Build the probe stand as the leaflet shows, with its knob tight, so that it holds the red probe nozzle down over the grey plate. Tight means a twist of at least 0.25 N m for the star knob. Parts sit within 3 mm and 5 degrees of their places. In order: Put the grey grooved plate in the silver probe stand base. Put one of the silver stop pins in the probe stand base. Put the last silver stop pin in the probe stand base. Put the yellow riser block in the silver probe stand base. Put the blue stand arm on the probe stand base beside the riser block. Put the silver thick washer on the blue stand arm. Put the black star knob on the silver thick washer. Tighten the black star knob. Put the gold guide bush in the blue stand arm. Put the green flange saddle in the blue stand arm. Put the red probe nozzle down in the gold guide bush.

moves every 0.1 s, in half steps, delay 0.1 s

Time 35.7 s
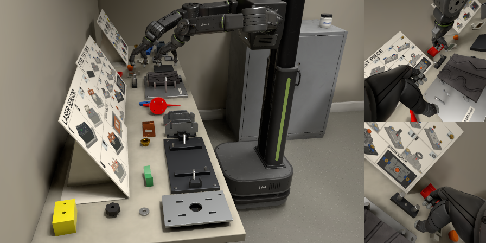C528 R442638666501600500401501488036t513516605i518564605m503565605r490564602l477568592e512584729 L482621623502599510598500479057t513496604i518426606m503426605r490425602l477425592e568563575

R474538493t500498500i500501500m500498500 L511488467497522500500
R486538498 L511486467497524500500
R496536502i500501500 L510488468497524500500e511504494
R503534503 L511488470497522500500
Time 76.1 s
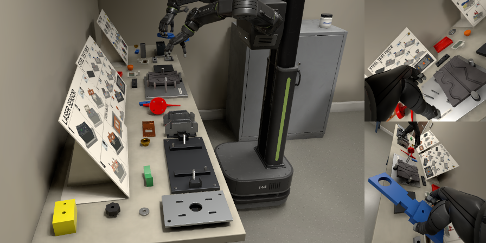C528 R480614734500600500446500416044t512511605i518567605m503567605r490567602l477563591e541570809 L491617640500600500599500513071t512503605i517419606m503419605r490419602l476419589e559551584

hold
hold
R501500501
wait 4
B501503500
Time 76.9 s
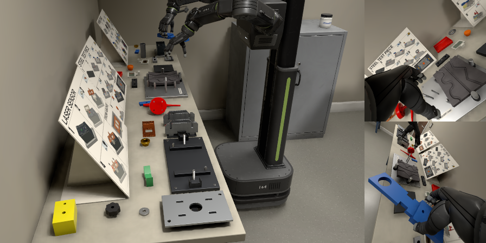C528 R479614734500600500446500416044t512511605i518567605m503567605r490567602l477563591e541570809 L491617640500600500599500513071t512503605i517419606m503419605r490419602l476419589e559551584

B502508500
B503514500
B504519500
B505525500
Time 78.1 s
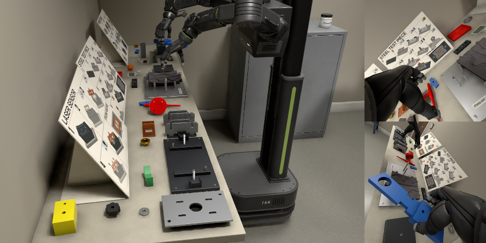C528 R476614697500600500446500416044t512511605i518567605m503567605r490567602l477563591e538570773 L489617603500600500599500513071t512503605i517419606m503419605r490419602l476419589e557551547

B514566500
B515568500
B515571500
B515572500
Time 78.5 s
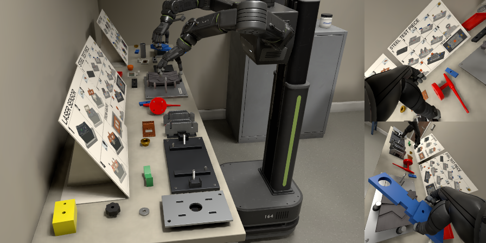C528 R475614673500600500446500416044t512511605i518567605m503567605r490567602l477563591e535570745 L487617579500600500599500513071t512503605i517419606m503419605r490419602l476419589e554551520

B515574501
B516575501
B516576500
B516575500
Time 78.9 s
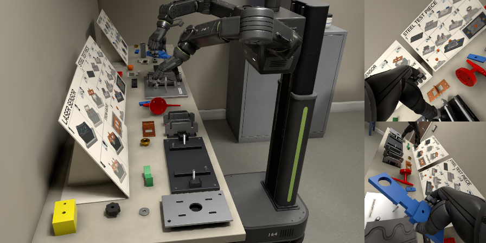C528 R472614638500600500446500416044t512511605i518567605m503567605r490567602l477563591e533570714 L484617544500600500599500513071t512503605i517419606m503419605r490419602l476419589e552551488

B516575500
B516574500
B515573500
B514571501
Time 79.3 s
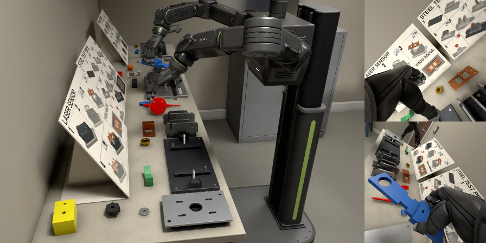C528 R469614610500600500446500416044t512511605i518567605m503567605r490567602l477563591e530570682 L482617516500600500599500513071t512503605i517419606m503419605r490419602l476419589e549551456

B514569501
B514567500
B514564500
B513560500
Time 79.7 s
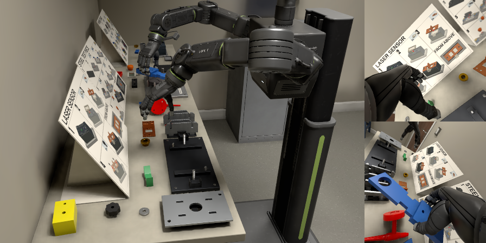C528 R467614576500600500446500416044t512511605i518567605m503567605r490567602l477563591e528570652 L479617482500600500599500513071t512503605i517419606m503419605r490419602l476419589e547551427

B512556500
B511552500
L503498503500498500500 B510547500
B509542500
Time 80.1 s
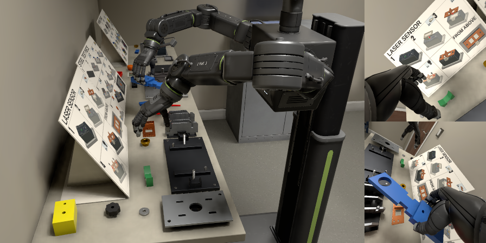C528 R465614551500600500446500416044t512511605i518567605m503567605r490567602l477563591e526570627 L477617457500600500599500513071t512503605i517419606m503419605r490419602l476419589e545551402

B508538500
B507533500
B505527500
B504521501
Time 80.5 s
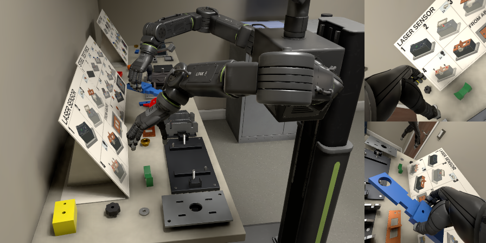C528 R464614536500600500446500416044t512511605i518567605m503567605r490567602l477563591e525570611 L476617442500600500599500514071t512503605i517419606m503419605r490419602l476419589e544551386

B503516501
B502510500
hold
hold
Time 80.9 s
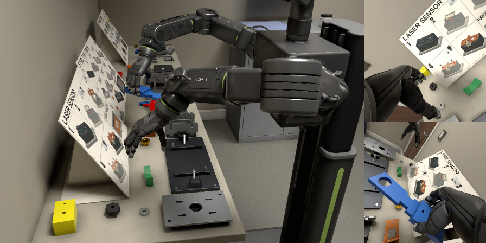C528 R463614527500600500446500416044t512511605i518567605m503567605r490567602l477563591e524570604 L476617433500600500599500514071t512503605i517419606m503419605r490419602l476419589e544551379

hold
L494500489504498501500
L480502471509498502500i500499500m500499500r500499500l500499500
L465504449514496502500e517538472
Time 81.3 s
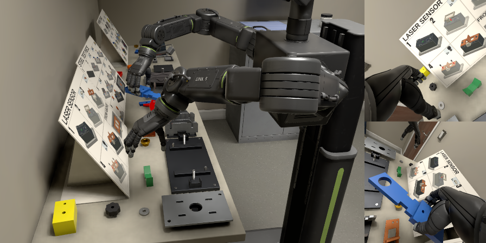C528 R463614528500600500446500416044t512511605i518567605m503567605r490567602l477563591e524570604 L476617434500600500599500514071t512503605i517419606m503419605r490419602l476419589e544551378

Rt503534490m499489497r500495500l501499500 L454506434519494503500t500501500l500499499
L448506426520492505500m500499500r500499500
L445508423522490506500i500499500m500499500r500499500l500498499
L444506422522490506500t500501500
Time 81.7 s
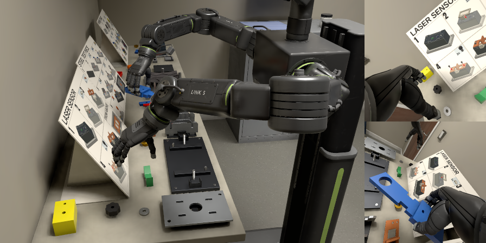C528 R463614528500600500446500416044t513511605i518567605m502567605r489567602l478562591e524570604 L468618425499599510598499517072t512503604i517418606m503418606r490418602l477420590e547558374

L444508425522492506500m500499500r500499500
L442514439517494505500
L440522453512496505500
L437530475507496504500
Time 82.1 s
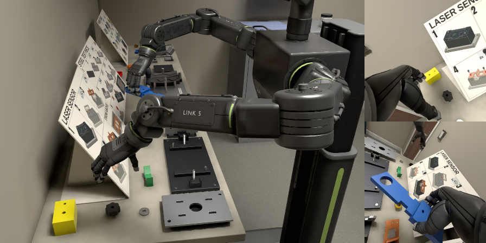C528 R463614528500600500446500416044t514511605i517567605m502567605r489567603l478562591e524570604 L458619413496597522598499522074t512504604i517417606m503417606r489417602l477418589e549562372

Rt501534491r500495499l499500500 L436536487
L435540497
L435542500
Rt500534490m501490498 L435542500e437522545
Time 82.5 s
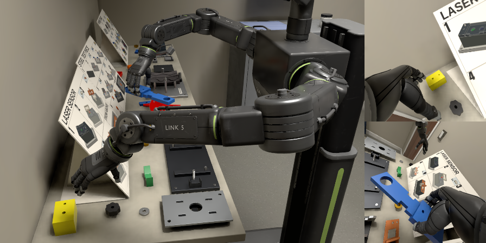C528 R463614528500600500446500416044t513511605i517567605m502567605r489566602l477562591e524570604 L447625409495597525597499523075t512504604i517417606m503417606r489417602l477418589e541566375

L433542499
L433540499
L433538499
L443534500
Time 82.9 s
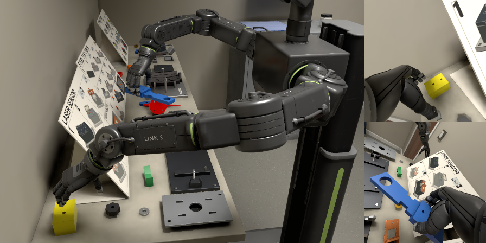C528 R463614528500600500446500416044t513511605i517567605m502567605r489567602l477562591e524570604 L436632409495597525597499523075t512504604i517417606m503417606r489417602l477418589e532570382

L458528502
L476518503
hold
hold
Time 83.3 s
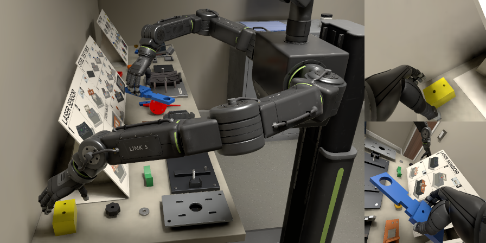C528 R463614528500600500446500416044t513511605i517567605m503567605r489567602l477562591e524570604 L427638409494597525597500523075t512504604i517417606m503417606r489417602l477418589e525576389

hold
hold
hold
Rt499534490
hold
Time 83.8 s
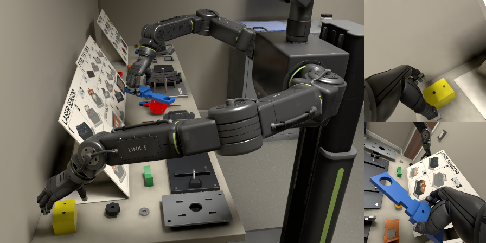C528 R463614528500600500446500416044t513511605i517567605m502567605r489567602l477562591e524570604 L427638409494597525597500523075t512504604i517417606m503417606r489417602l477418589e525576389

hold
L499506501
L496514502t500498500i500501500m500501500r500502500l500499500
L490528505t501496501i500501500
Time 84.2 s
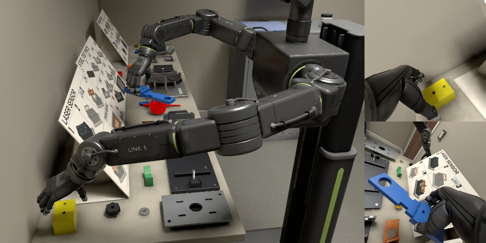C528 R463614528500600500446500416044t511511605i517567605m502567605r489567602l477562591e524570604 L427638409494597525597500523075t512504604i517417606m503417606r489417602l477418589e524576389

L486536506t501491502i500503501m500502500r500503500l500501500
L486538506t500499500i500502500m500502500
L490538505t500497500i500501500m500501500r500502500l500501501
L496534504500500500500t500504499i500498499m500501500
